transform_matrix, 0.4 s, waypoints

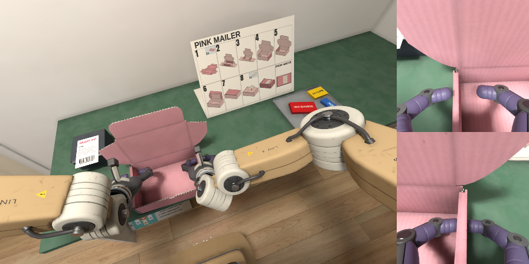R 463 -94 26, 74 -2 -67, -3 -100 0, 5, tips 0 -12 128, 0 9 129. L 458 118 81, 69 -4 -73, -4 -100 2, 32, tips 0 26 131, 0 -22 129. Base. Camera 179 -48 610, 55 -12 -83, -31 -95 -7
right matrix: 0.668 -0.032 0.744 0.463 -0.025 -0.999 -0.020 -0.094 0.744 -0.005 -0.668 0.026; gripper: 0.005; thumb: 0.000 -0.012 0.128; index: 0.000 0.009 0.129
left matrix: 0.727 -0.040 0.685 0.458 -0.013 -0.999 -0.044 0.118 0.686 0.023 -0.727 0.081; gripper: 0.032; thumb: 0.000 0.026 0.131; index: 0.000 -0.022 0.129
base: 0.000 0.000 0.000

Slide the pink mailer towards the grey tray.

right matrix: 0.668 -0.032 0.744 0.463 -0.025 -0.999 -0.020 -0.093 0.744 -0.005 -0.668 0.026; gripper: 0.000; thumb: 0.000 -0.003 0.124; index: 0.000 -0.006 0.120
left matrix: 0.665 -0.050 0.745 0.468 -0.021 -0.999 -0.048 0.120 0.746 0.017 -0.666 0.037; gripper: 0.035; thumb: 0.000 0.026 0.130; index: 0.000 -0.026 0.130
